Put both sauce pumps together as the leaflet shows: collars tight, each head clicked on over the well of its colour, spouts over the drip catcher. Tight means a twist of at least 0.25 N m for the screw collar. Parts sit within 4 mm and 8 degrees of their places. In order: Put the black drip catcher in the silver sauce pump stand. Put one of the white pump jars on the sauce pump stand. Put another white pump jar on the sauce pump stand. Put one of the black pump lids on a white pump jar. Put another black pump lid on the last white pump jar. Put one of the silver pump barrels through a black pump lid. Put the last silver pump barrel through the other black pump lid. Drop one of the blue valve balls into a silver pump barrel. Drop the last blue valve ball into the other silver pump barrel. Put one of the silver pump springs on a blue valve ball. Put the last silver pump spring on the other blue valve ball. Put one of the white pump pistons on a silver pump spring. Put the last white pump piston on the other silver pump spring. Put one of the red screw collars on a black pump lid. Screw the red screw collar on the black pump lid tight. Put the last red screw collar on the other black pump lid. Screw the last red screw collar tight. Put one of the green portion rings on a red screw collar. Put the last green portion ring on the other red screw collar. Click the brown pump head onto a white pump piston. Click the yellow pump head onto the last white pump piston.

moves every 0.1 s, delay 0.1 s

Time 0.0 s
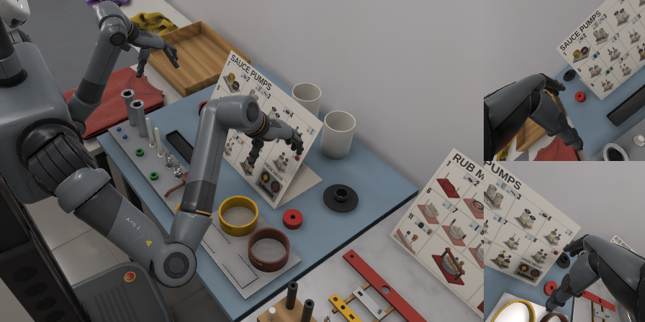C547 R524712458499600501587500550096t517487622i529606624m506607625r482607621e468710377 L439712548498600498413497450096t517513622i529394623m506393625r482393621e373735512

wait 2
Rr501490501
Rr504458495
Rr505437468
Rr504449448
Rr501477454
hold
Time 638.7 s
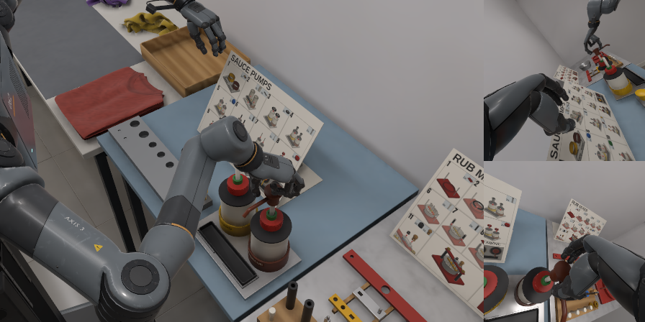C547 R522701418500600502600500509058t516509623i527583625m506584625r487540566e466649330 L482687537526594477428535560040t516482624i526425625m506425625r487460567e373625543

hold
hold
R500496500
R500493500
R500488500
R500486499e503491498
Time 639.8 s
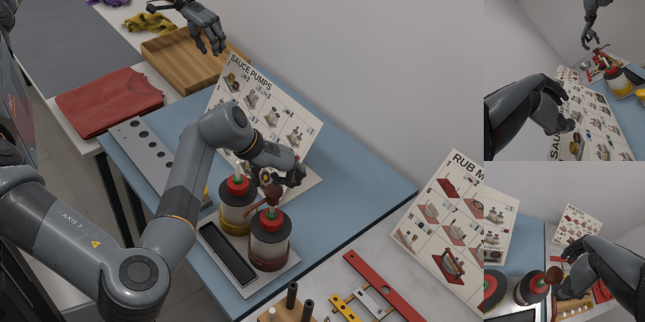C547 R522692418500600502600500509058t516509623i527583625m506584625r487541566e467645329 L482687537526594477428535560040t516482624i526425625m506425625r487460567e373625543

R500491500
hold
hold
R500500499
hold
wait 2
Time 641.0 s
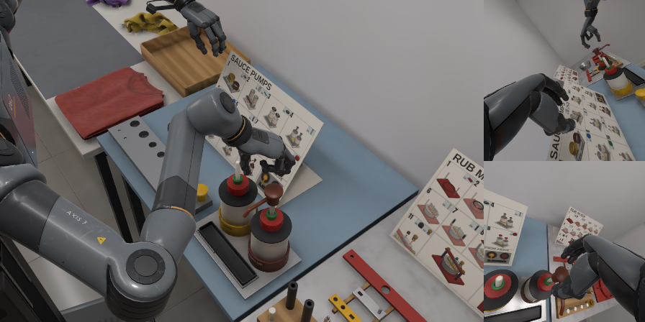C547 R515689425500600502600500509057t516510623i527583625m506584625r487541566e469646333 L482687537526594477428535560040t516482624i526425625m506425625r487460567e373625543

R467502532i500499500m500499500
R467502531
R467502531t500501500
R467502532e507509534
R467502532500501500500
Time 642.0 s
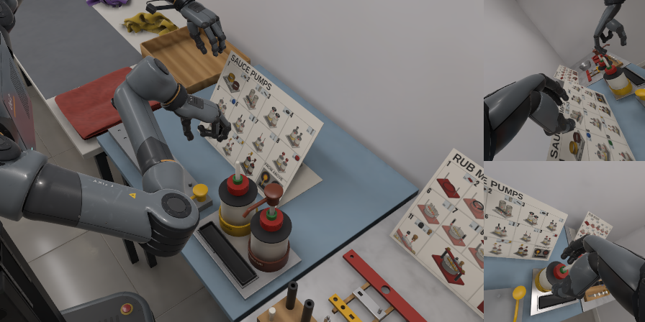C547 R479699459500600501600500508055t517511623i527583625m506582625r487541566e473659368 L482687538526594477428535560040t516482624i526425625m506425625r487460567e373625543

R491544509
R494545505e491513504
R494545503
R493544503
R493544503e491514504
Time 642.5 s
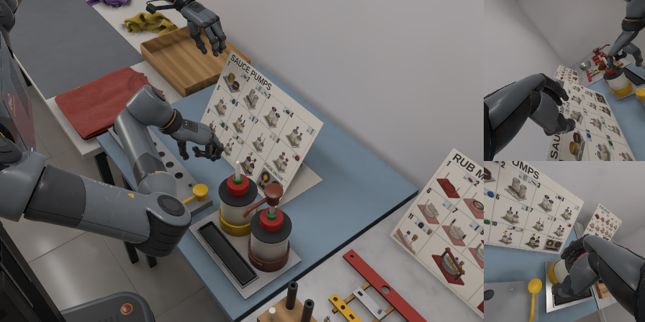C547 R476721462500600501600500508054t517511623i527583625m506582625r487541566e469666371 L482687537526594477428535560040t516482624i526425625m506425625r487460567e373625543

R496537502
R498528501
R499520501
R499516500
R500514499
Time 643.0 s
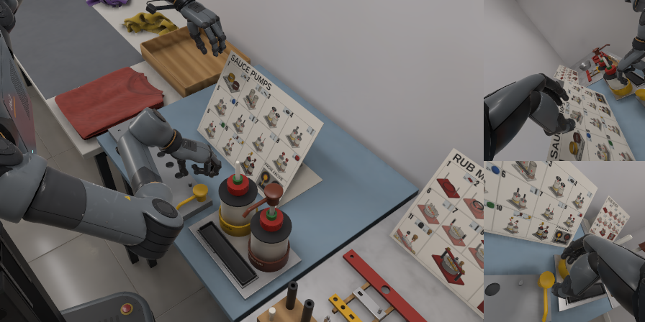C547 R474738464500600502600500508054t517511623i527583625m506582625r487541566e464672373 L482687537526594477428535560040t516482624i526425625m506425625r487460567e373625543

R501513500
R501513500e498501503
R500514500
R500513501
R500513500
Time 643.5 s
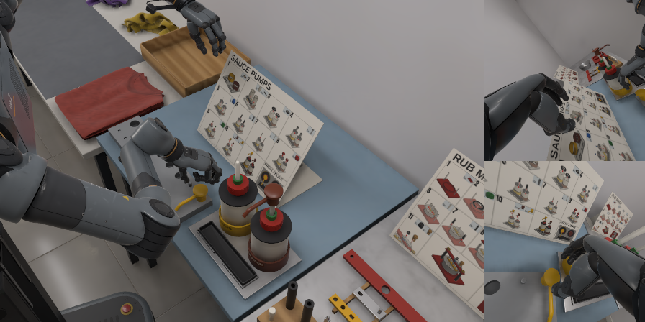C547 R474745464500600502600500508054t517511623i527583625m506582625r487541566e462674374 L482687537526594477428535560040t516482624i526425625m506425625r487460567e373625543

R500510500
R500508500
hold
hold
hold
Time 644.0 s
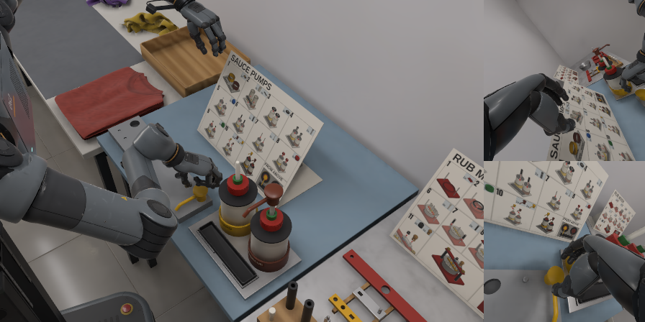C547 R474749464500600502600500508054t517511623i527583625m506582625r487541566e461675375 L482687537526594477428535560040t516482624i526425625m506425625r487460567e373625543

R500502499
R500504499
R499506500
R499507500
R500507499
R501507499
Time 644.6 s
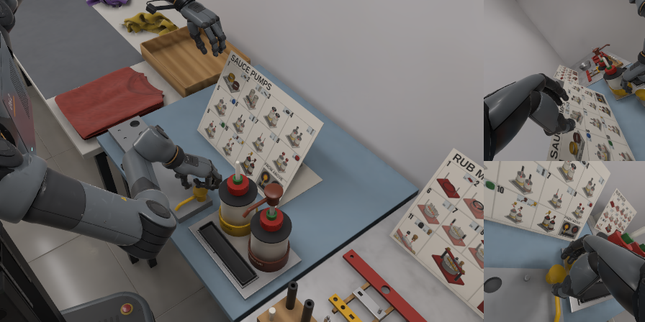C547 R474751464500600502600500508054t517511623i527583625m506582625r487541566e460676375 L482687537526594477428535560040t516482624i526425625m506425625r487460567e373625543

R500507500
R500507500
R500506500
R500505500e501499503
hold
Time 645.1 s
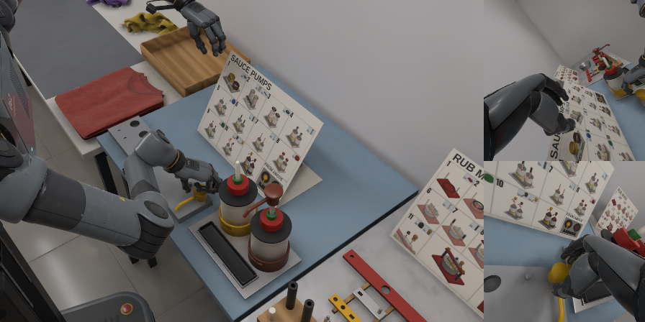C547 R474755464500600502600500508054t517511623i527583625m506582625r487541566e459676376 L482687537526594477428535560040t516482624i526425625m506425625r487460567e373625543

R500501500
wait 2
Rt500503500i500497500m500497500
Rt500505500i500495500m500495500
Rt500505500i500495500m500495500
Rt500504500i500495500m500495500
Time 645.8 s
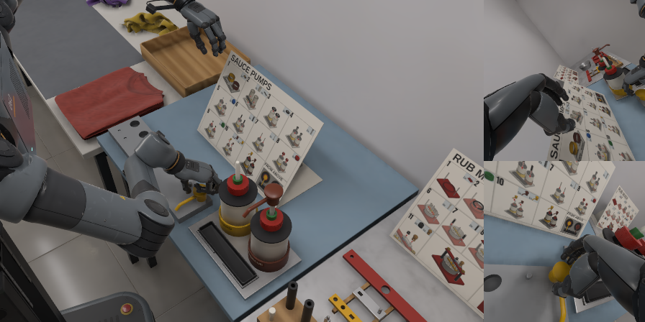C547 R474756464500600502600500508048t517514623i526579625m506579625r487541566e459676376 L482687537526594477428535560040t516482624i526425625m506425625r487460567e373625543

Rt500504500i500495500m500495500
Rt500504500i500495500m500495500
Rt500504500i500495500m500495500
Rt500499500i500495500m500499500
Rt501506499i500498500m500497499
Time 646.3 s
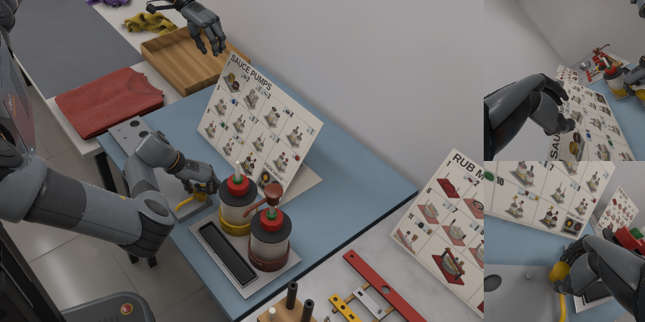C547 R474756464500600502600500508039t517517624i526572625m506573625r487541566e459676376 L482687537526594477428535560040t516482624i526425625m506425625r487460567e373625543

Rt501514498i500496499m500494498r500500497
Rt502520496i500493498m500492497
Rr500500497
Rt501519496i499490498m500490497r500500497
hold
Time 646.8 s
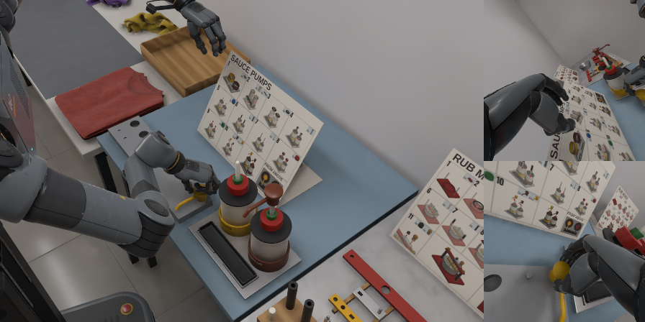C547 R474756464500600502600500508036t517520623i526572624m506572624r487541563e459676376 L482687537526594477428535560040t516482624i526425625m506425625r487460567e373625543

Rr500500497
R500499500
R500497500r500501497
R500495500
R500493500
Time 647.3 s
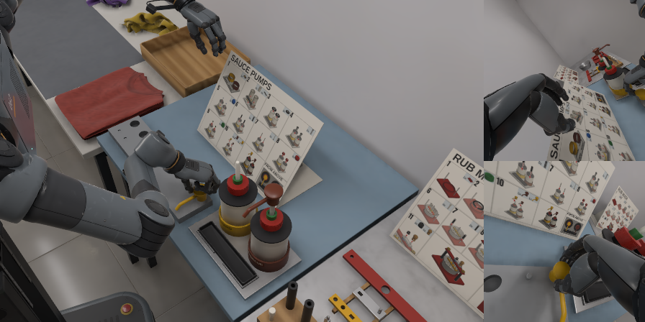C547 R474755464500600502600500508036t516520623i526572624m506572624r487542558e460676376 L482687537526594477428535560040t516482624i526425625m506425625r487460567e373625543

R500492500r500501498
R500491500
R500490499
R500490500
R500489500
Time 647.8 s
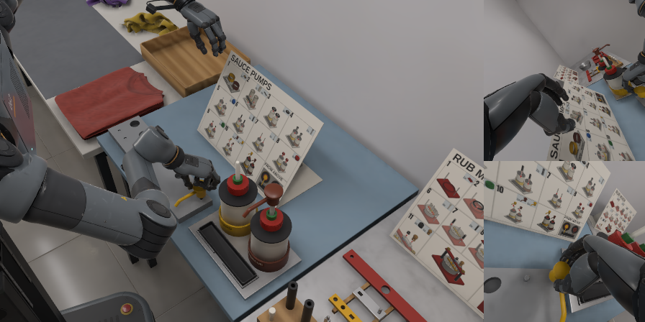C547 R474750464500600502600500508036t516520623i526572624m506572624r486542556e461675375 L482687537526594477428535560040t516482624i526425625m506425625r487460567e373625543

R500481499
R501472499e509490495
R501465499
R501461499
R501460498e510488496
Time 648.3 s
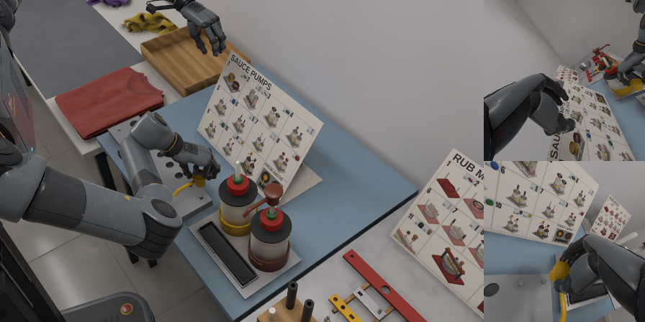C547 R475734463500600502600500508036t516520623i526572624m506572624r486542556e465671372 L482687537526594477428535560040t516482624i526425625m506425625r487460567e373625543

R502460499
R502460499
R501461499
R501460499e509487501
R502460499
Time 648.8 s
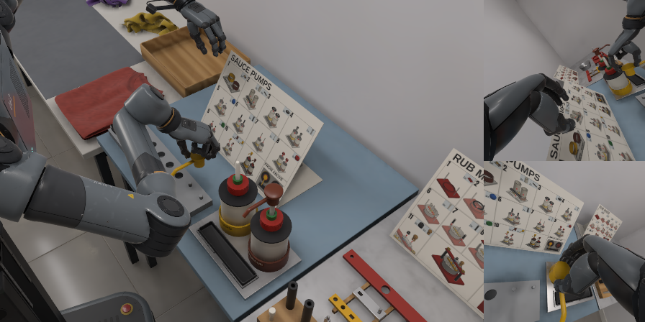C547 R476713463500600502600500508036t516520623i526572624m506572624r486542556e469664371 L482687537526594477428535560040t516482624i526425625m506425625r487460567e373625543

R502459499
R504459498
R509462495e508485497
R515468491
R521477486
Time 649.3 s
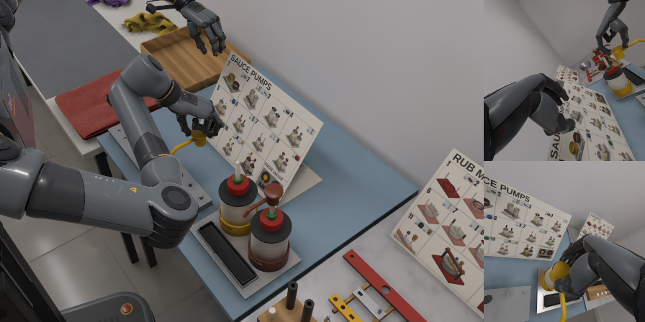C547 R479693461500600502600500508036t516520623i526572624m506572624r486542556e473657370 L482687537526594477428535560040t516482624i526425625m506425625r487460567e373625543

R525486482
R527494480t503519496
R528499480
R527500481
R526500482e501492479
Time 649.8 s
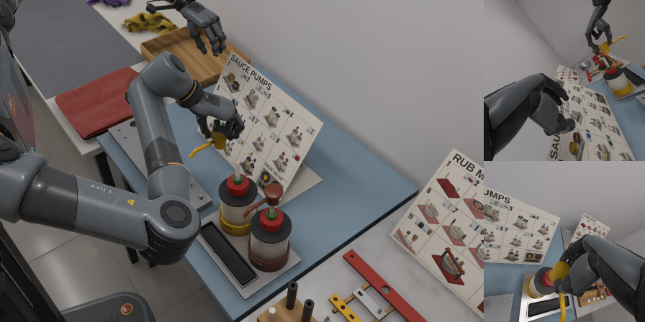C547 R492689452500600502600500508036t517520623i526572624m506572624r486542556e474655360 L482687537526594477428535560040t516482624i526425625m506425625r487460567e373625543

R522502485
R517504489
R510507494
R504508498
R500509500
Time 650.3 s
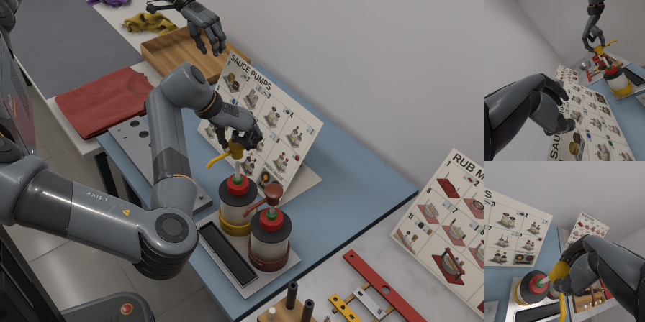C547 R502692446500600502600500508036t517520623i526572624m506572624r486542556e474653352 L482687537526594477428535560040t516482624i526425625m506425625r487460567e373625543

R500508500
R500506500
R500504500
hold
hold
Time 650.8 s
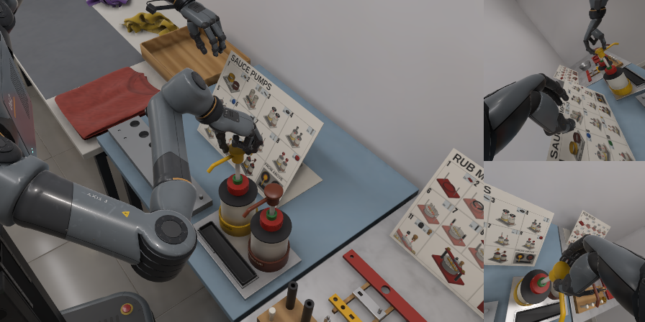C547 R502695446500600502600500508036t517520623i526572624m506572624r486542556e473654352 L482687537526594477428535560040t516482624i526425625m506425625r487460567e373625543

hold
R500500500t502529492i499486497m500486496
R500501500t504537487i499481495m500482494
R499503500t504538487
R499503501t504539486i498480494m500480492
R499503500
R500504500
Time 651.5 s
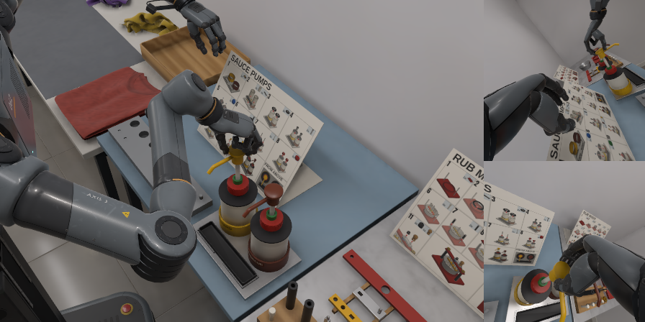C547 R501696446500600502600500508035t516521623i526572624m506572625r486542556e473655353 L482687537526594477428535560040t516482624i526425625m506425625r487460567e373625543

R500504500
R500503500
R500503499
R500504499
R500504499
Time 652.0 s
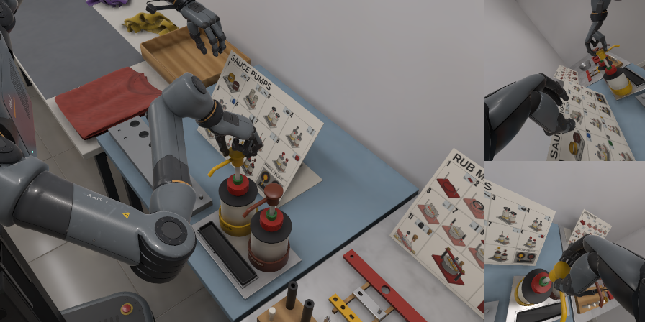C547 R501698446500600502600500508034t516521623i526572624m506572625r486542556e473656352 L482687537526594477428535560040t516482624i526425625m506425625r487460567e373625543

R500503500
R500503500
R500503500
Rt506538486m500480493
hold
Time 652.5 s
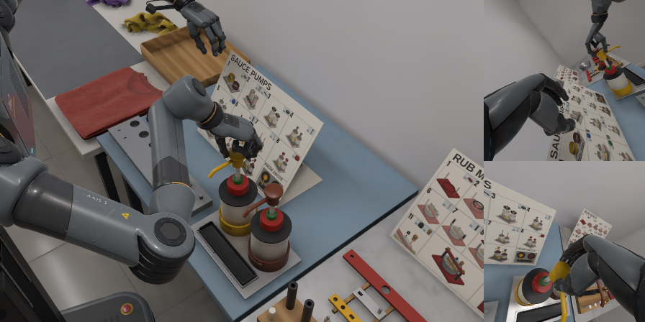C547 R501699446500600502600500508034t515521623i526572624m506572625r486542556e473656352 L482687537526594477428535560040t516482624i526425625m506425625r487460567e373625543

hold
R500502499
R500503500
R500504500
R500505500
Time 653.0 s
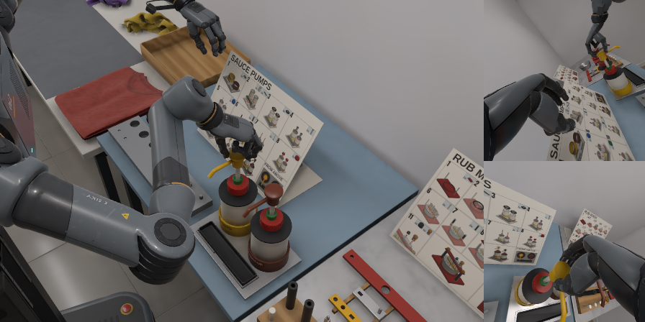C547 R501699446500600502600500508034t516521623i526572624m506572625r486542556e473656353 L482687537526594477428535560040t516482624i526425625m506425625r487460567e373625543

R500505500
R500506500
R500507500
R500507500
R499508500
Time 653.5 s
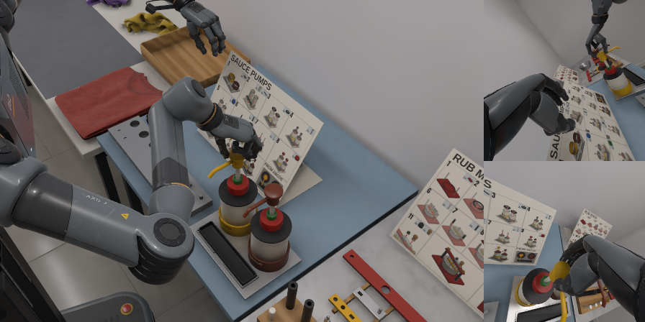C547 R501700446501600502600499508034t516521623i526572624m506572625r486542556e472656353 L482687537526594477428535560040t516482624i526425625m506425625r487460567e373625543

R500509499
R500509499
R500508500
R500509500
hold
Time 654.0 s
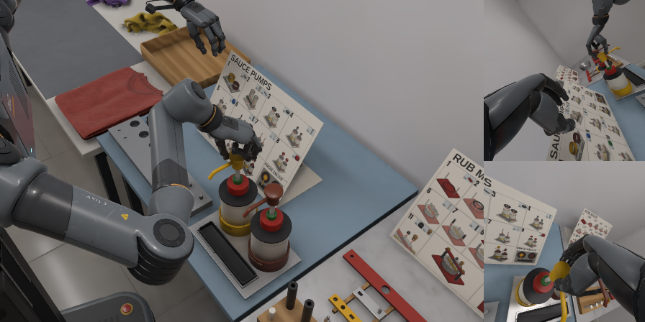C547 R501701446501600502600499508034t516521623i526572624m506572625r486542556e472657353 L482687537526594477428535560040t516482624i526425625m506425625r487460567e373625543

R500510500
R501511500
Re500499499
hold
hold
hold
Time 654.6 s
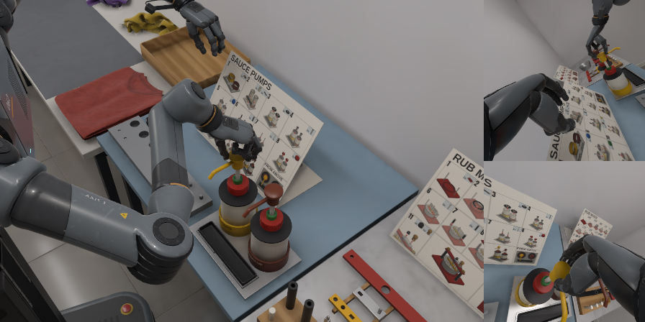C547 R501701446501600502600499508034t516521623i526572624m506572625r486542556e473656353 L482687537526594477428535560040t516482624i526425625m506425625r487460567e373625543

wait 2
R501510499
R501509499
R501507500
R500505499
R500503499
R500501499
R500500499
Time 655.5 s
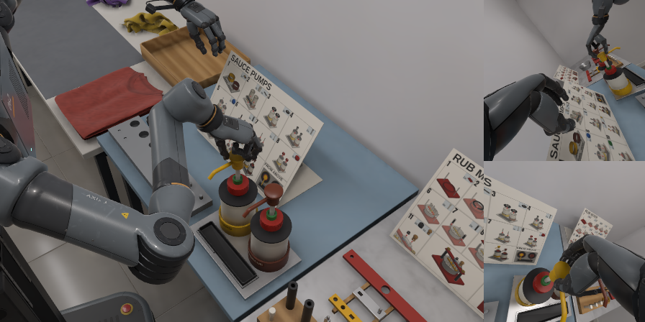C547 R501701446500600502600500508034t516521623i526572624m506572625r486542556e473656353 L482687537526594477428535560040t516482624i526425625m506425625r487460567e373625543

R500498500
R500496500
R500494501
R500495500
R499496500
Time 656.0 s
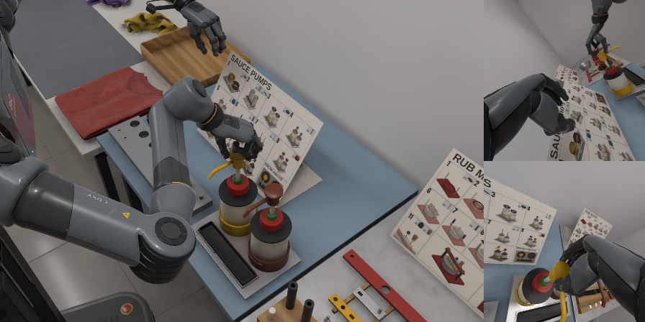C547 R502699446500600502600500508034t516521623i526572624m506572625r486542556e473655353 L482687537526594477428535560040t516482624i526425625m506425625r487460567e373625543

R500496500
R500495500
R500495500
R500495500
R500496500
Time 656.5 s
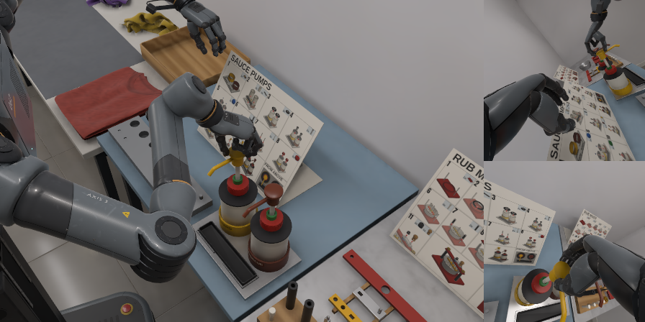C547 R501697446500600502600500508034t516521623i526572624m506572625r486542556e473655353 L482687537526594477428535560040t516482624i526425625m506425625r487460567e373625543

R500497500
hold
hold
hold
R500501500
R500502499
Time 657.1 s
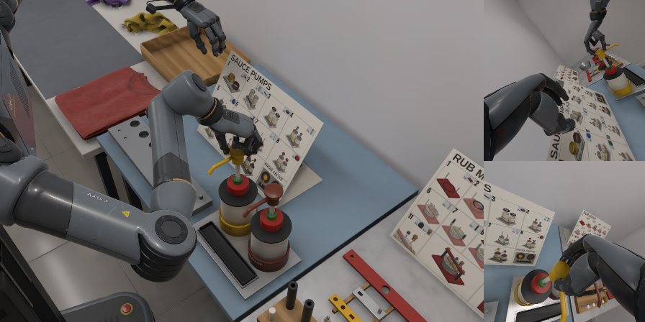C547 R502696446500600502600500508034t516521623i526572624m506572625r486542556e473655353 L482687537526594477428535560040t516482624i526425625m506425625r487460567e373625543

R500504499
R499505500
R499506500
R500506500
R500505500
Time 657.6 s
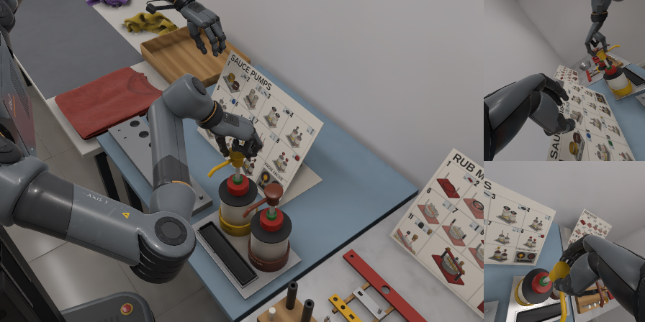C547 R502699446500600502600500508034t516521623i526572624m506572625r486542556e473656353 L482687537526594477428535560040t516482624i526425625m506425625r487460567e373625543

R499505500
R499504500
R500503500
R500503500
R500503500
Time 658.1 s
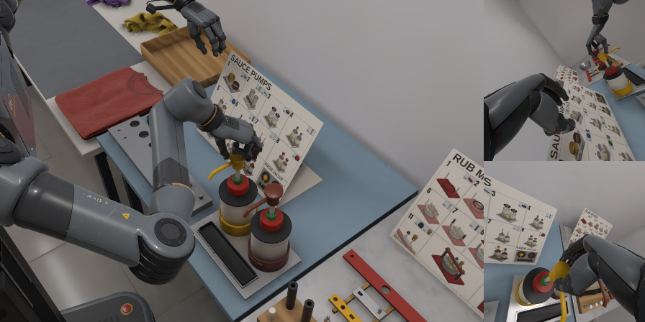C547 R502701446500600502600500508034t516521623i526572624m506572625r486542556e472656353 L482687537526594477428535560040t516482624i526425625m506425625r487460567e373625543

R500504499
hold
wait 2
Rt502520495i499490498m500489497
Rt501500500i500499500m500499500
Rt500499500i500501500m500501500
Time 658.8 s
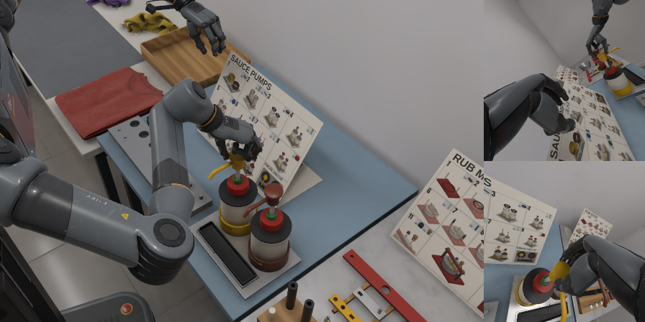C547 R501701446500600502600499508035t516520623i526572624m506572625r486542556e472657353 L482687537526594477428535560040t516482624i526425625m506425625r487460567e373625543

Rt500499500i500502500m500502500
Rt500499500i500502500m500502500
Rt500499500i500503500m500503500
Rt500492500i501508500m500508500r500499504
Rt501489500i501513500m500512500r500498506
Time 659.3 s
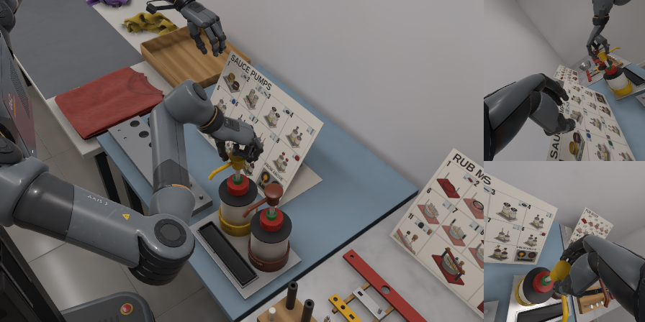C547 R502702446500600502600500508042t516517623i526575625m506575625r486542556e472657352 L482687537526594477428535560040t516482624i526425625m506425625r487460567e373625543

Rt501491500i501510500r500498507
Rt500496500i500504500r500499506
R500500500t500499500r500500504
hold
Rr500500501
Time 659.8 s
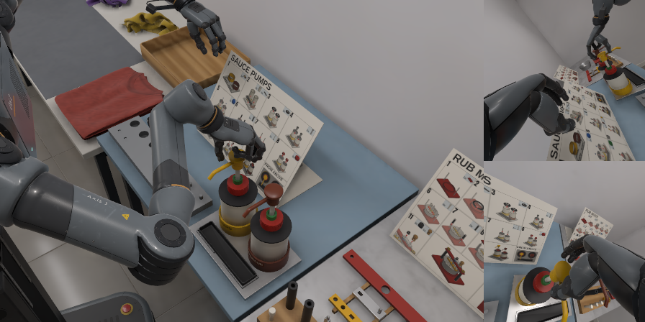C547 R502702446500600502600500508062t517507623i527586625m506586625r487540566e472657352 L482687537526594477428535560040t516482624i526425625m506425625r487460567e373625543

Rr500500501
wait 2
R500497500
R500494500
R500490500
R500487500e503493500
R500486500
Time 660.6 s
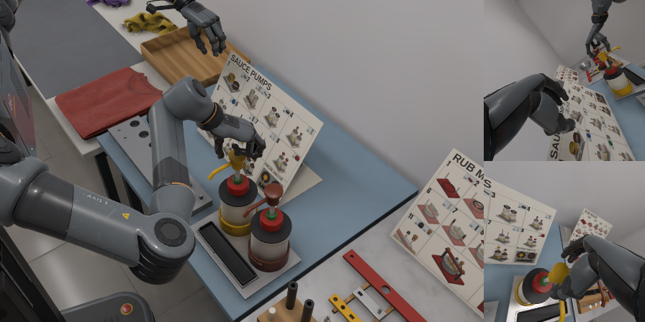C547 R502698446500600502600500508062t517507623i527586625m506586625r487540567e473655353 L482687537526594477428535560040t516482624i526425625m506425625r487460567e373625543

R500486500
R500486500
R500485500
R500485500
R500486500
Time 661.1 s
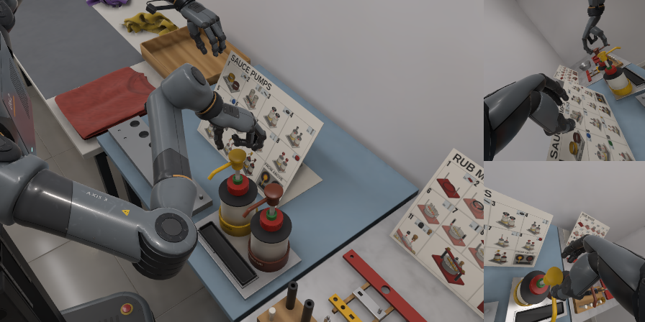C547 R502691446500600502600500508062t517507623i527586625m506586625r487540567e474653353 L482687537526594477428535560040t516482624i526425625m506425625r487460567e373625543

R500489499
R500492499
hold
hold
R499500500
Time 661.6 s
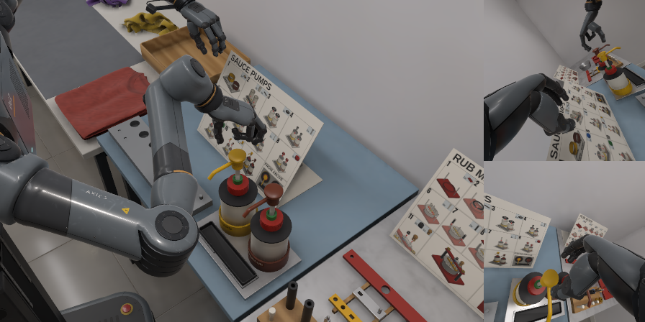C547 R501687446500600502600500508062t517507623i527586625m506586625r487540567e475652353 L482687537526594477428535560040t516482624i526425625m506425625r487460567e373625543

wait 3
R498499491500497499500t500498500i500503500m500502500 L498499499t500502500i500498500m500498500
R496497480501495498500e496494474 L496498499
R495495468501492496500t500493500i501507500m500507500 L493497498t500505500i500495500m500495500
R493495460501490495500t500498500i500502500m500502500 L492497497t500502500i500498500m500498500
R492494457502489495500t500494500i501506500m500506500 L491496497t500507500i501494500m500494500
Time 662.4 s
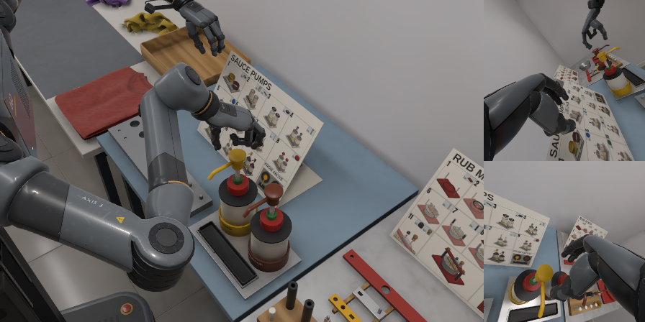C547 R500685437504600503598495517071t517503624i528591625m506591625r487540567e471648337 L480687537526594477428535560047t516485624i526422625m506421625r487460567e371624543

R493493459502489495500t500497500i500502500m500502500 L491497497t500502500i500498500m500499500
R495495469501492496500t500492500i501507500m500508500 L493498499t501507500i501494500m500494500
R497498481500495498500t500490499i501507500m500511499e485483476 L496499500t501506500i501494500m500494500
R499499488500496498500 L498500501
R499499489500497498500i500504500m500505500 L498500501
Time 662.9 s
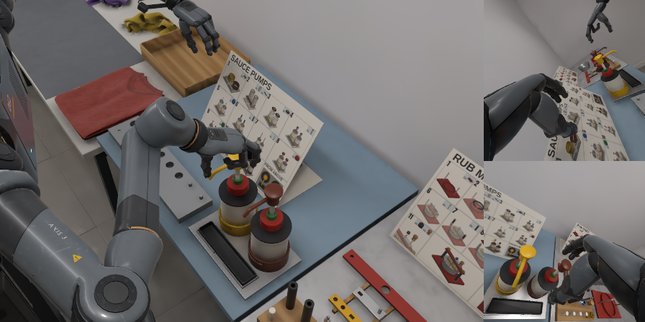C547 R498683420511599506594487532091t516492623i528600625m506601625r487540567e460640318 L477685536526594477428535560062t517492624i527414625m506414625r487460567e368622543

R498499490500496499500i500503500e487500486 L497500500
R496498489500495499500t500502501i500501500m500498500e478532490 L497498499
R495498489501495498500t501497499i500503499m500503500e466568498 L496498498t500504500i500496500m500496500
R498499485501497498500e453588510 L496499498
R500499483501498497500e445592526 L497500499
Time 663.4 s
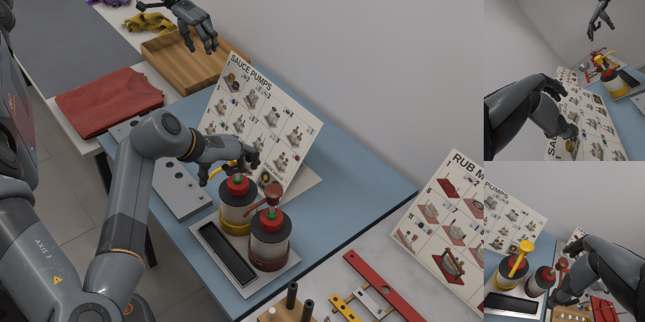C547 R496682414514599509590484540096t517489623i529604624m506605625r487540567e445662315 L475685536526594477428535560068t517495624i527411625m506411625r487460567e366621543

R501500481500498497500e439586543 L497499500
R500500483500498498500e438575562 L497499500
R499501483500498498500e439560577 L497499500t500504500i500497500m500496500
R499502482500498498500e444543588 L496499500
R499501482500498498500e452526597 L496499500i500497500
